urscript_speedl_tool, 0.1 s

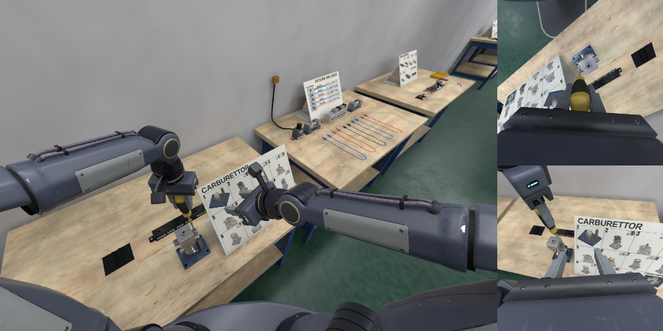R -34 447 320, -60 64 47, 62 0 79, 54. L -194 473 332, 0 100 0, -100 0 5, 29. Base. Camera 772, 0 69 73, 100 0 0

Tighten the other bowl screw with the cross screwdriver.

speedl(in_tool([0.000, 0.000, 0.000, 0.00, 0.00, 0.00]), a=5) # right
rq_move(129) # right
speedl(in_tool([-0.007, 0.004, -0.029, 0.00, 0.00, 0.00]), a=5) # left
rq_move(193) # left
set_base([0.000, 0.000, 0.00])
